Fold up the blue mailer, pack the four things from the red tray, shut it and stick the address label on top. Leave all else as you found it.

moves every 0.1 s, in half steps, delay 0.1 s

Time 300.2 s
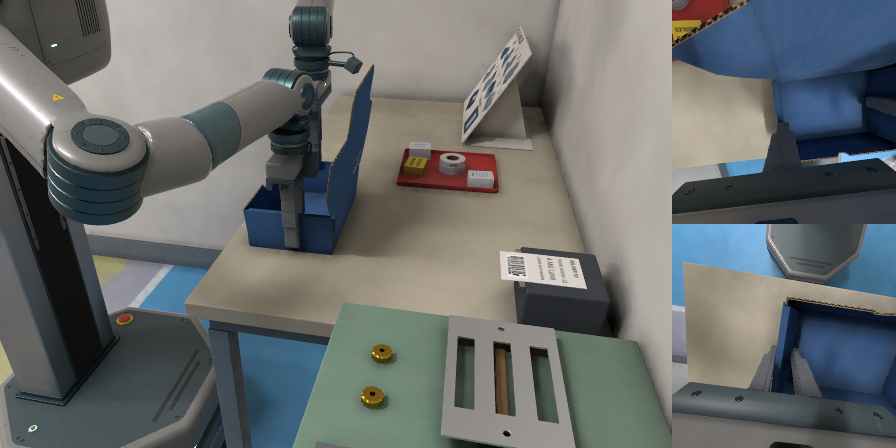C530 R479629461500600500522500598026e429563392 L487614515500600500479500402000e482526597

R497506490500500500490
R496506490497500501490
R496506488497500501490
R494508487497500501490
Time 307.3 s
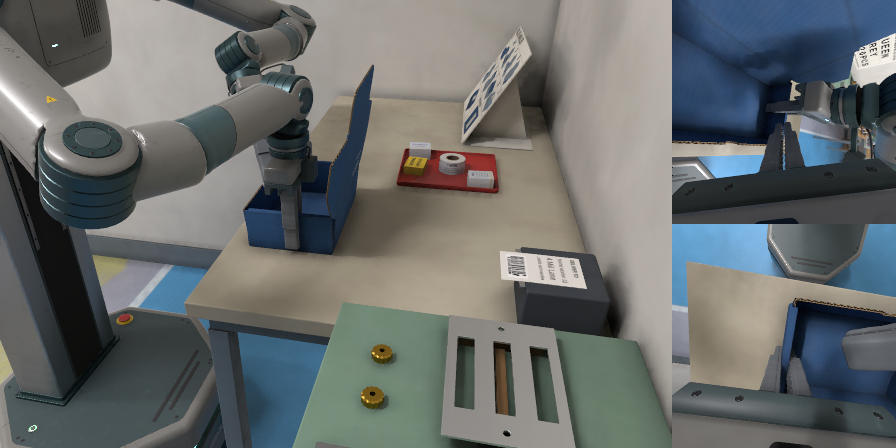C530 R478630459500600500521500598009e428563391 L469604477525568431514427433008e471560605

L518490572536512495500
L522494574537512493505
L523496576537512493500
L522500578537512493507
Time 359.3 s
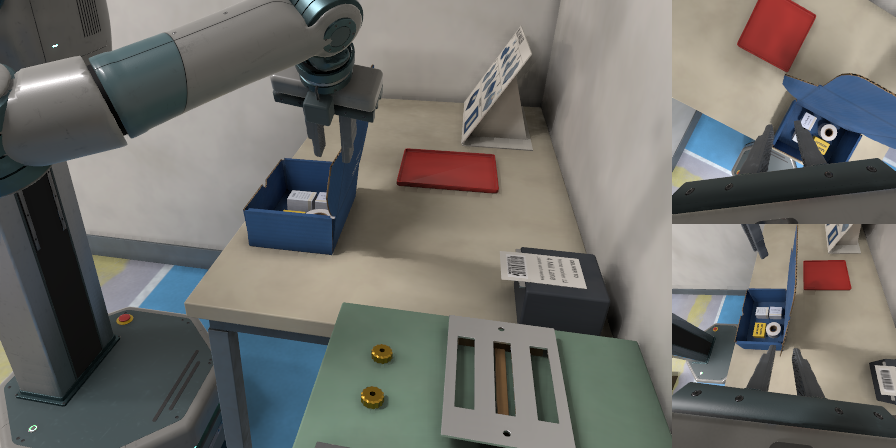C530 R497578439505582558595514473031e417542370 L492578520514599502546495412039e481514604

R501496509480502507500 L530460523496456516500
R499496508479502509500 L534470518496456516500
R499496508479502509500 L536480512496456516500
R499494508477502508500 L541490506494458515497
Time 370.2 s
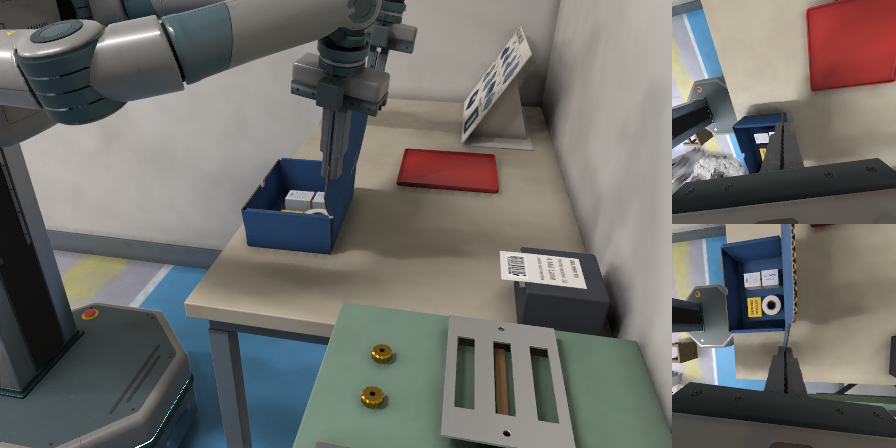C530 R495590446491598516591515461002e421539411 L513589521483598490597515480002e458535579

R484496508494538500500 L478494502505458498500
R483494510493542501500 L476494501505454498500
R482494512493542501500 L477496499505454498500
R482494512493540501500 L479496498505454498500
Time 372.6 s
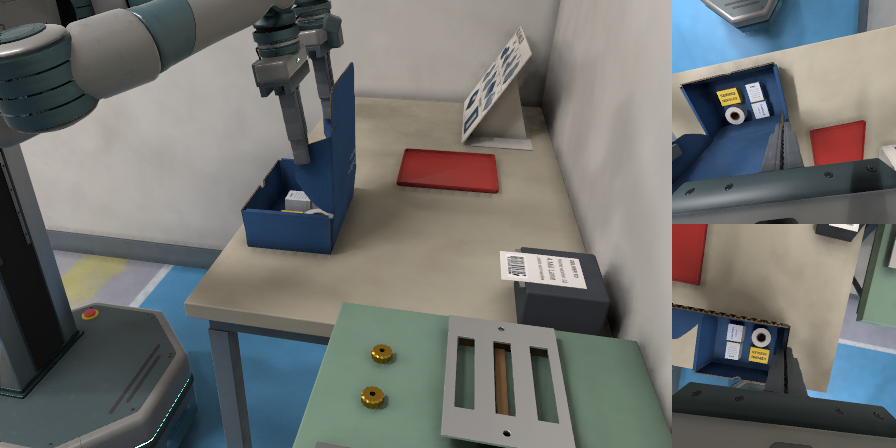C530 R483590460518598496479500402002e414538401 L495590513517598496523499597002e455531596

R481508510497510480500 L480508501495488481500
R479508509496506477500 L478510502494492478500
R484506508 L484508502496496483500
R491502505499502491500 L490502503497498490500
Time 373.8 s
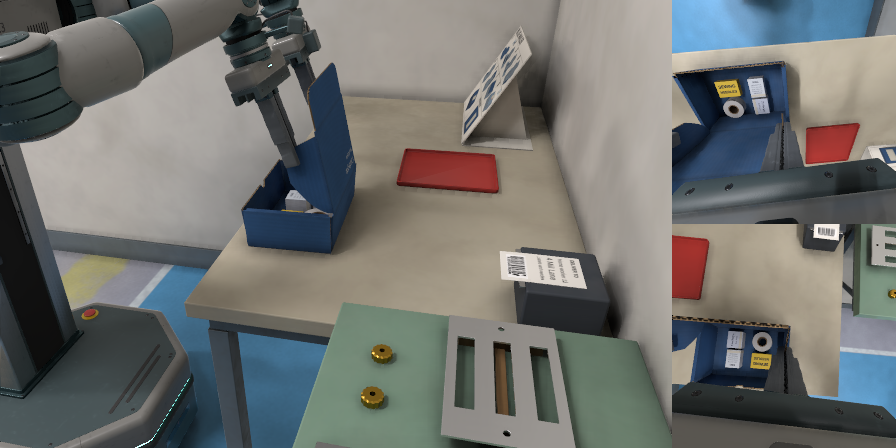C530 R480593462535593491472501404002e411541396 L490592513536593494515501599002e454532602

R472526506492502462500 L470526505492498462500
R474528507492500462500 L472528506492500462500
R476528505492500462500 L476530505492500462500
R479528504493500465500 L479530504491500464500e500536504
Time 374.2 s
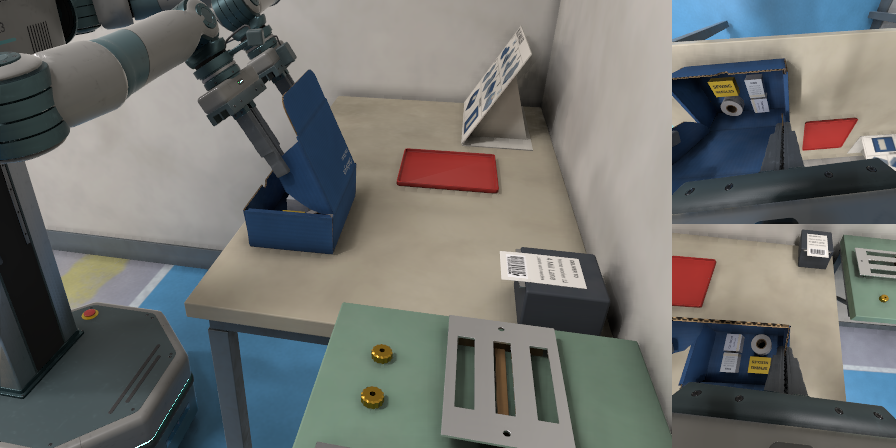C530 R475598463556582487473503404002e408547392 L486597514556582489515503599002e454538606

R480526503493500465500 L481528505492500467500
R482526501494500467500 L481528503494500467500
R484524502493500469500e499540504 L484528502493500469500
R486526503493502469500 L486530503492498471500
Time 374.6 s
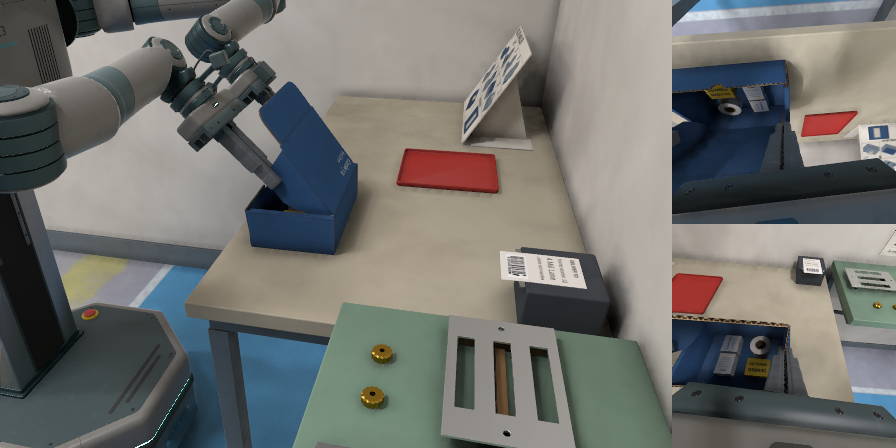C530 R472603463572567483474505404002e408555392 L483602514572567486516504599002e454544605

R488524504494502472500 L488528504494498472500
R490516503497500481500 L491520505495500481500
L495510502
hold
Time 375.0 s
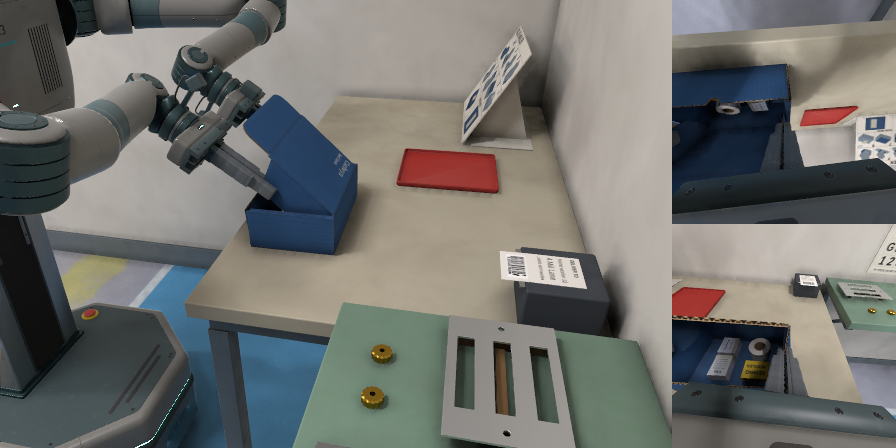C530 R470607464582555481474505404002e408561393 L481606515582555483517505598002e454552604

R497498501
hold
R497498501500500500514
R497498501500500500512
hold
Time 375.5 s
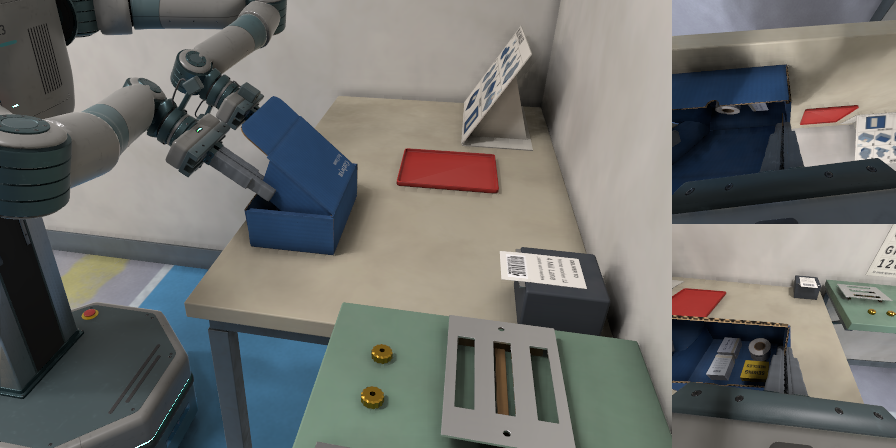C530 R470607464582554481474505403017e408561393 L481607515582554483517505598002e454552603

hold
R495496502
R474484507
R452470513e511472509
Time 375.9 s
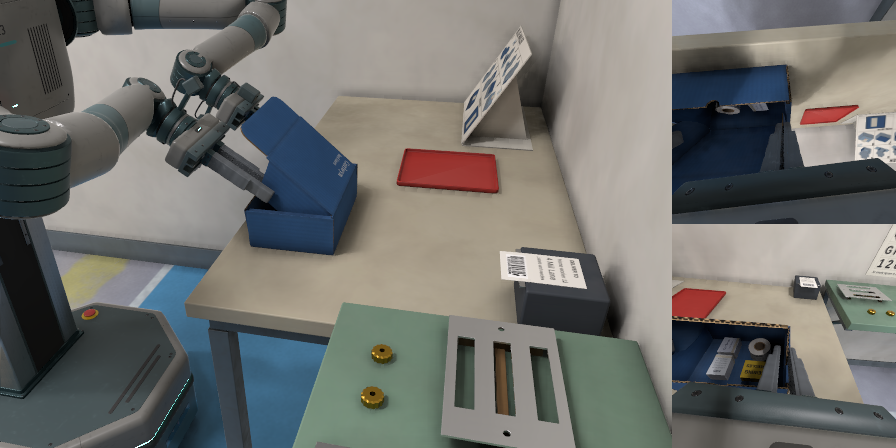C530 R469606464582555481474505404014e408561393 L481607515582554483517505598002e454552603

R444462512499498502500e513446510
R452460502497496503500e509422499
R462462472493490506500e477410465
R466462445491484511500
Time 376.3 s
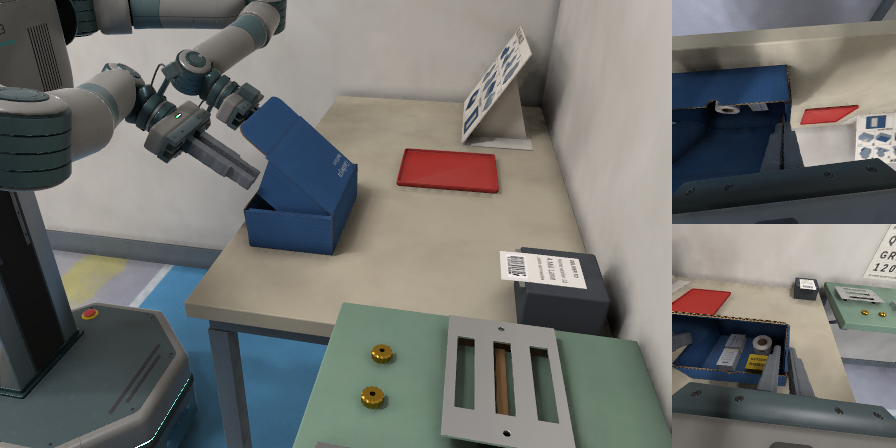C530 R461600464582555483477503403014e408550392 L481607515582554483517505598002e454552603

R475458440488478514500
R484456455484474517500e427426430
R493452474482470519500
R500448485481468520500
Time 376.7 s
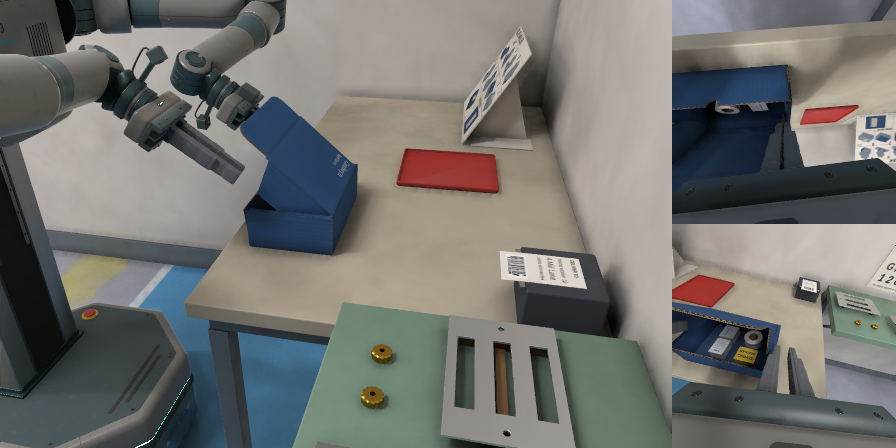C530 R458592455578561489492493401014e396536380 L481607515582554483517505598002e454552604

R499446491481466520500
R499444493481464520505e446428474
R497448497481464520500
R498454499481464520500
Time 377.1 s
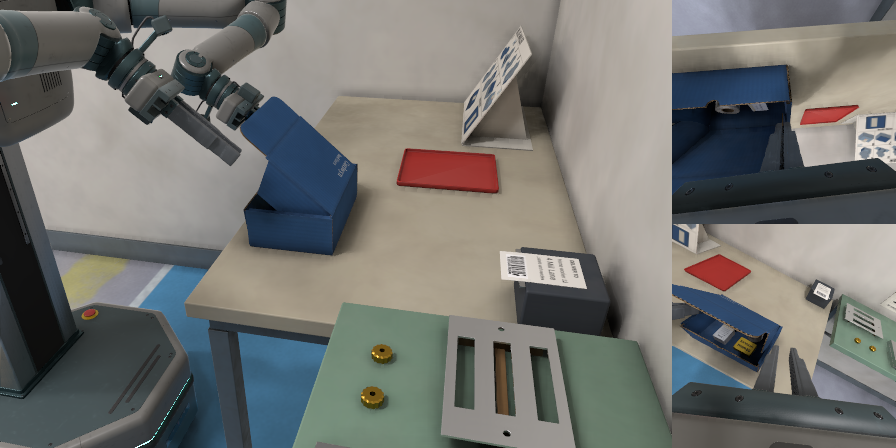C530 R458583454571570497515481403019e387523375 L481607515582554483517505598002e454552604

R498460506481466520500
R498466510481466520500
R501468520481466520500e498452516
R503470525481464520503
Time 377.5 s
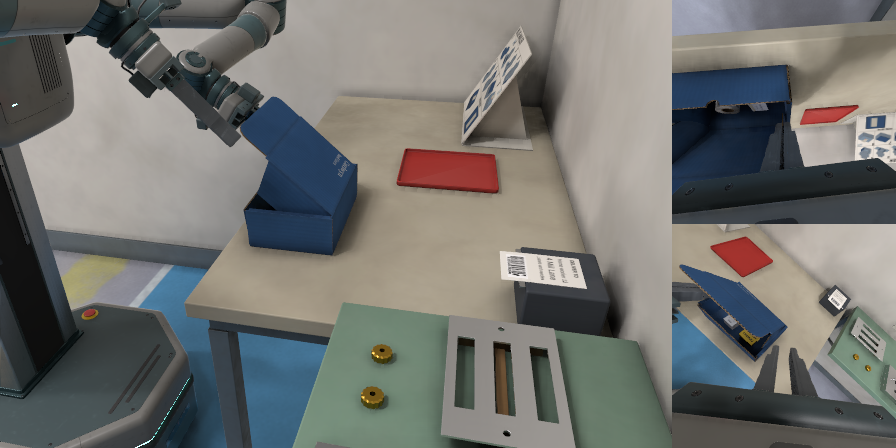C530 R458577455562578503537473411019e384515375 L481607515582554483517505598002e454552604

R504472532481464520500
R504476534481464520503
R504482538479464520500
R508486540479466520500
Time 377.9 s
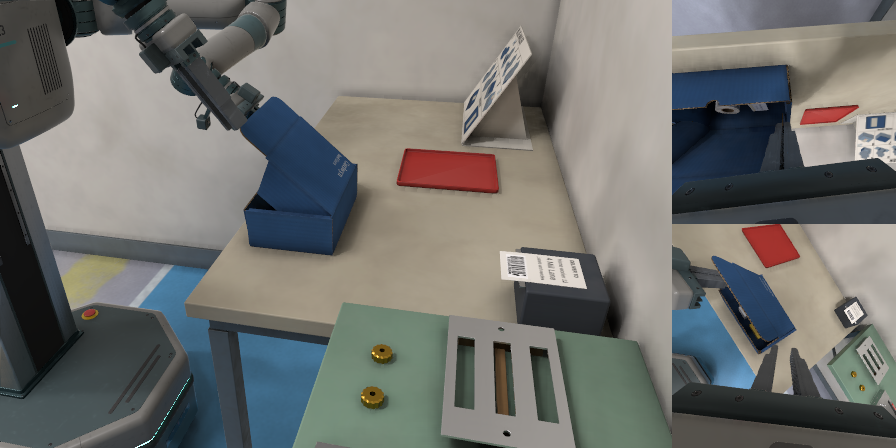C530 R459573460551586505559470425023e387508381 L481607515582554483517505598002e454552604

R513494542479466520500e546474551
R521498545481466520504
R531504551481464520500
R540506557482464519500
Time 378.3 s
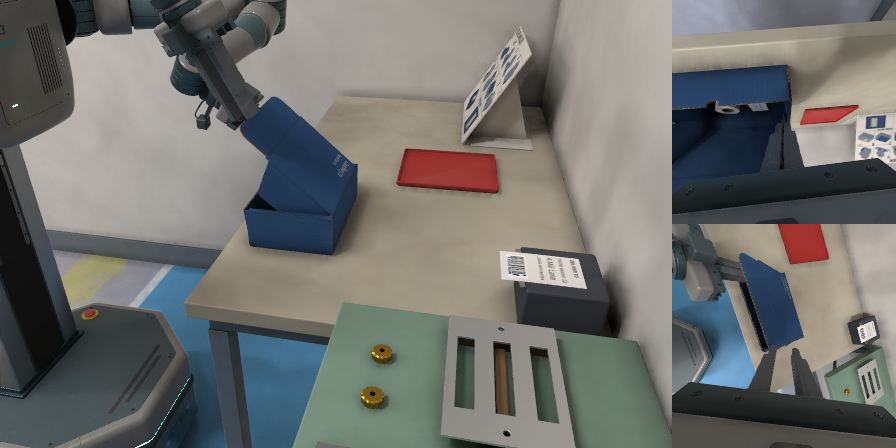C530 R462573468539592504577470444027e396503391 L481607515582554483517505598002e454552604

R546510557480466518500
R547514556480466518500
R538516550480468518500
R525516545482470517506
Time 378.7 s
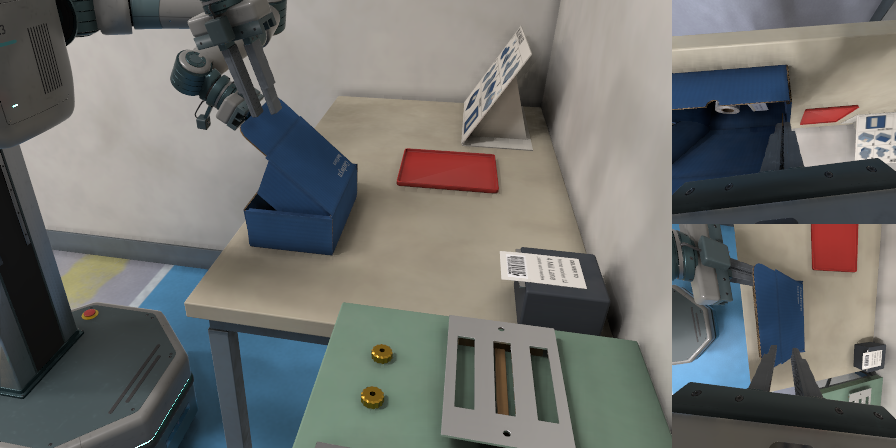C530 R470575478527596499590474465027e408504406 L481607515582554483517505598002e454552603

R514520536486476514500
R507522526490482509496e530508544
R502518516494488504500
hold
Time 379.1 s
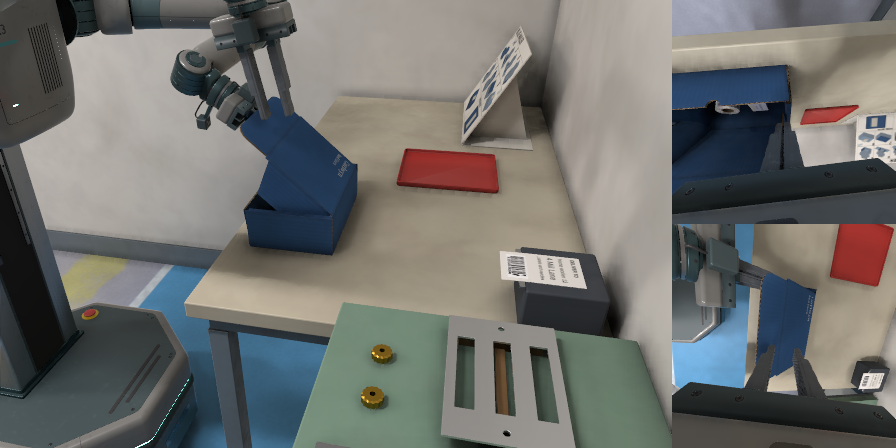C530 R472579483520598495595479478030e413505415 L481607515582554483517505598002e454552603

hold
hold
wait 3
R495506502500502500500
R490516504
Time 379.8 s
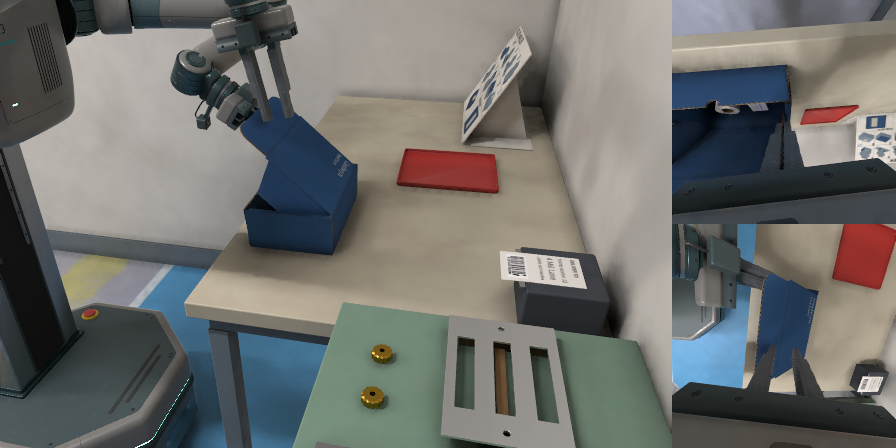C530 R472579483521598495595479479030e414505415 L481607515582554483517505598002e454552603

R483522504
R481522503
R481522503
R484526502
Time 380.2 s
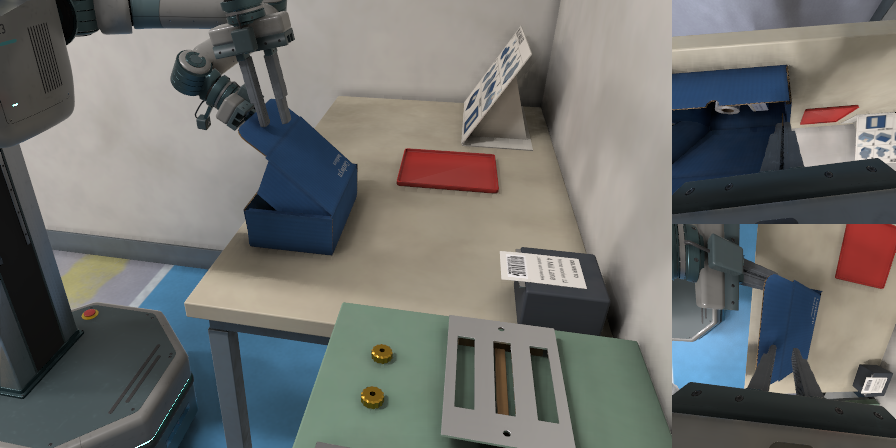C530 R470583484521598495595479478029e414506414 L481607515582554483517505598002e454552603

R487528501
R489530500
R492524499
hold
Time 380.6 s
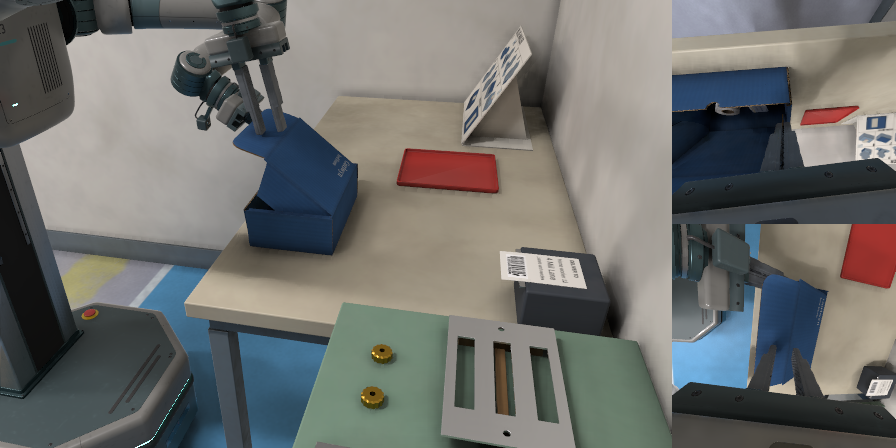C530 R468587485521598495595479478029e415508414 L481607515582555483517505598002e454552604

hold
R498506499
hold
hold
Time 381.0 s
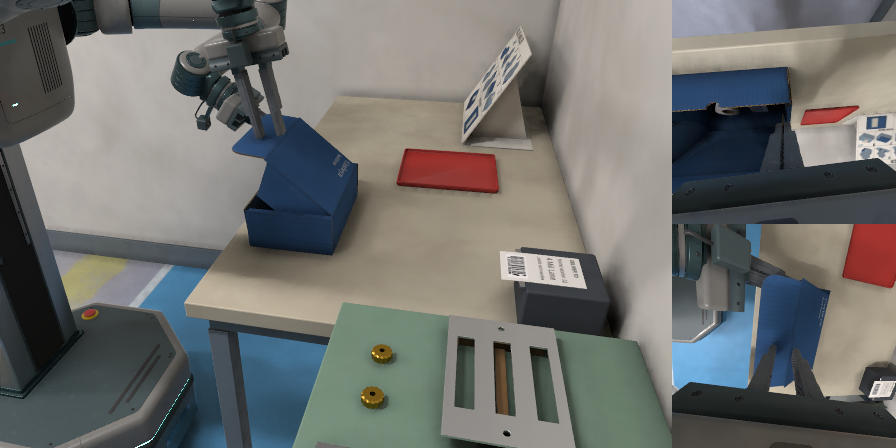C530 R468588485521598495595479478029e415509414 L481607515582555483517505598002e454552604

hold
L499496502500498500514
L499496502500498500512
L497496501
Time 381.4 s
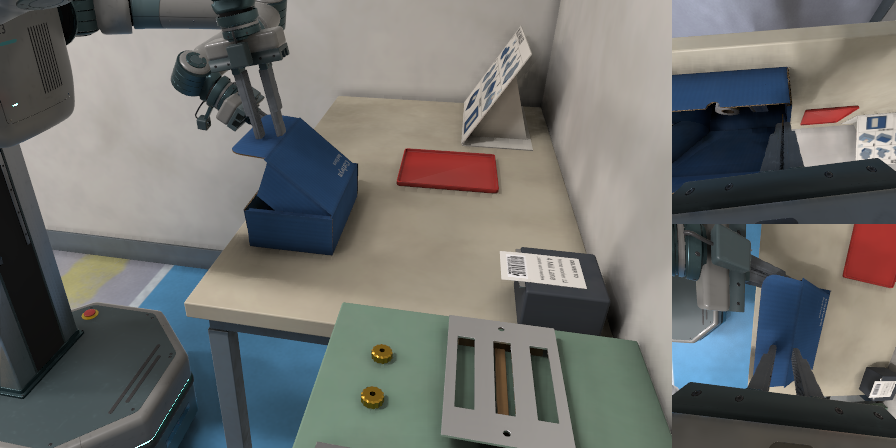C530 R468588485520598495595479478030e415509414 L481607515582554483517505598016e454552604

R498500499
L484490502
L460476508
L445466512
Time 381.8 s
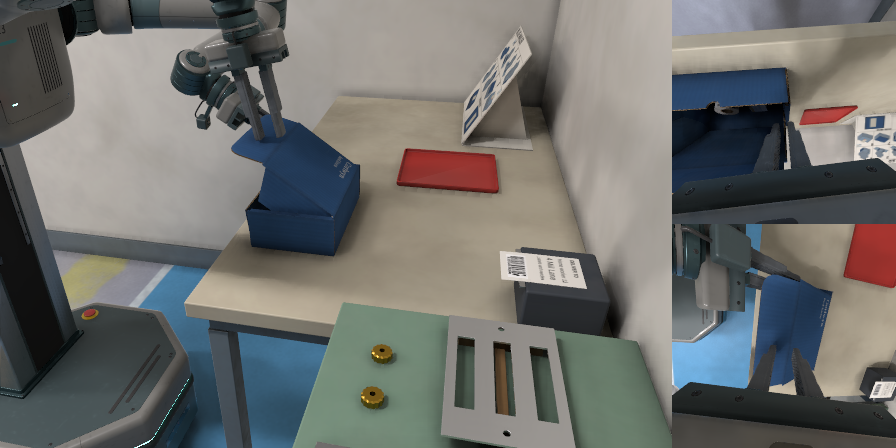C530 R468588485520598495595479478030e415509414 L480606515582555483516505599014e454551603

L451466515499500502503e501482498
L471474529500500504496
L493484555500502506500
L509492573499504513496
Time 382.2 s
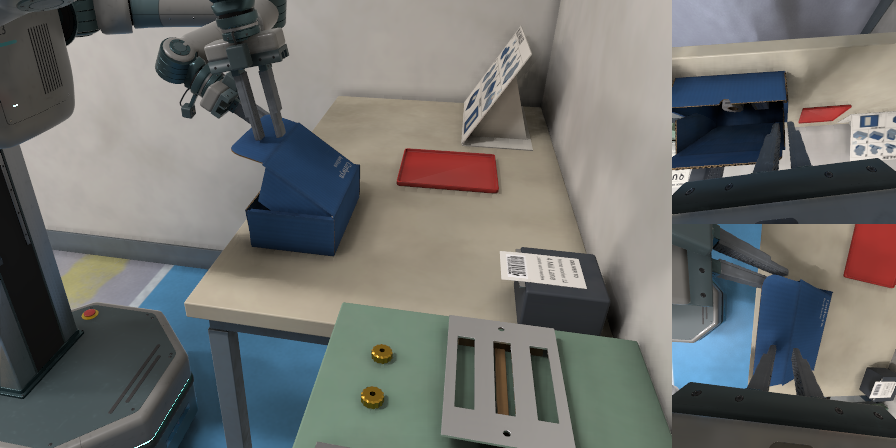C530 R468588484520598495595479478030e415509414 L473601519581556483517506598014e453548607

Re503504499 L520498568498506521500e455468622
L533504548496508531496
L550510525496510537497
L567514510494512541500
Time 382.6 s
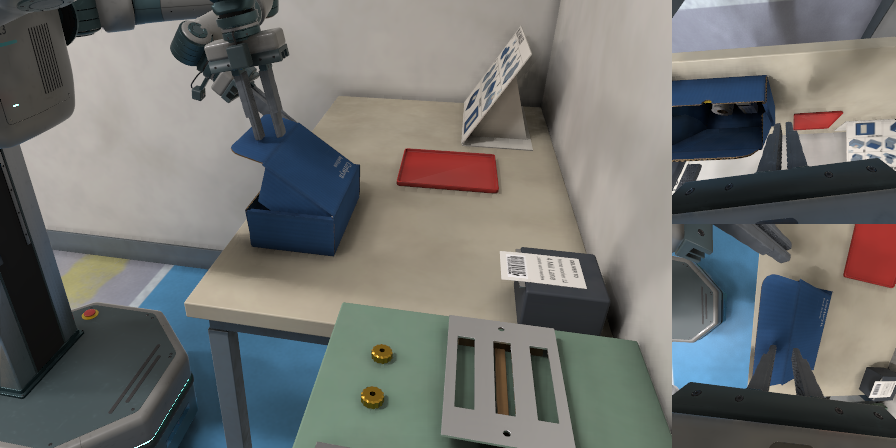C530 R468588484521598495595479478029e415509414 L477601530572566479519509598004e446543627

L579514502492512542497
L582514494492512542500e488478519
L581512485492512542500
L581510475492512542500
